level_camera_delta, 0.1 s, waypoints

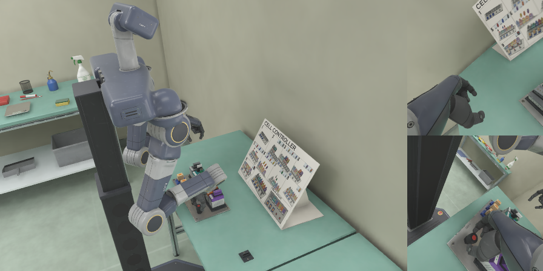R -110 942 1092, 0 100 0, -64 0 77, 17, tips 15 25 125, 15 69 125, 7 43 74, -10 41 65, -22 40 58. L -121 841 1491, 0 100 0, -95 0 -30, 24, tips 15 -19 124, 15 -73 125, 7 -43 74, -10 -40 66, -21 -39 59. Base. Camera 986, -5 49 87, 100 9 0

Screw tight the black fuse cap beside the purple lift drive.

R500500500499484501500t500500500i500500500m500500500r500499501l501500501 L501500500500501499501t499501500i499500501m500499499r500500500l501500500 B500500500
